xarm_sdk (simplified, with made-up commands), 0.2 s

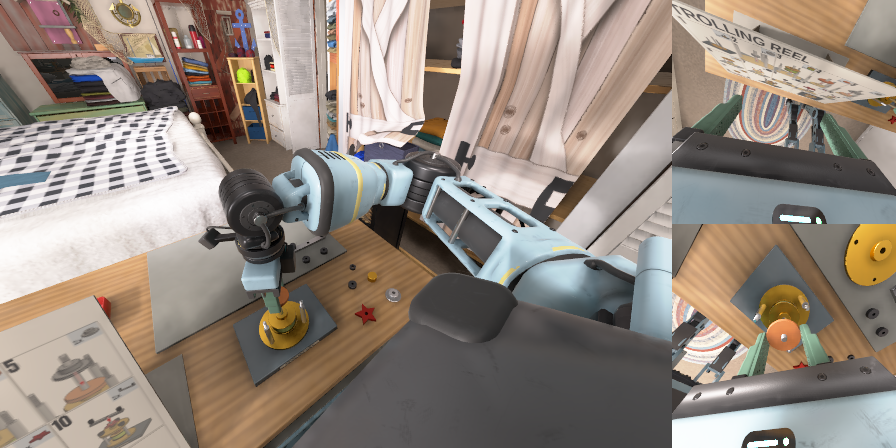R 436 -135 132, 1 1 -100, 81 -58 0, 44. L 436 283 338, 0 0 -100, 0 -100 0, 110. Base. Head -42 39. Camera 177 -57 503, 58 -52 -63, -66 -75 0
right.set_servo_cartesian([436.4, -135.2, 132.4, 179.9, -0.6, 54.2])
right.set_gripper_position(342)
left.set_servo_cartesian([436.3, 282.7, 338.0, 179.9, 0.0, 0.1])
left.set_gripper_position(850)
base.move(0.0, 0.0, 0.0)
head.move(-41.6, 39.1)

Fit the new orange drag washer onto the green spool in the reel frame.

right.set_servo_cartesian([436.4, -135.2, 126.8, 179.9, -0.6, 54.1])
right.set_gripper_position(272)
